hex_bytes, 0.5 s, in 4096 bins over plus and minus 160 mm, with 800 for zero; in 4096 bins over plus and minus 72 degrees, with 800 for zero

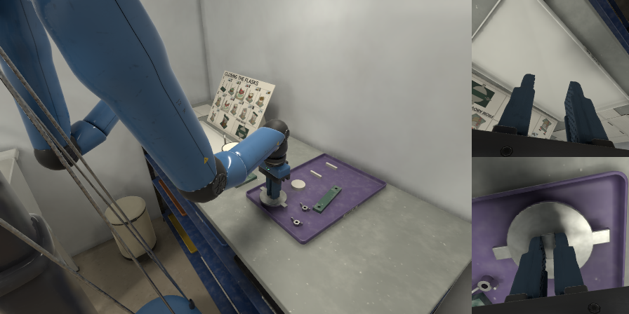R 93 544 648, -1 100 -1, -56 0 83, 14. L -289 391 904, 20 91 37, -93 6 36, 35. Base. Camera 580, -3 52 85, 100 6 0

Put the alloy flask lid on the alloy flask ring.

8037FF6B1800800800FFF800800800800800800A1F800800800
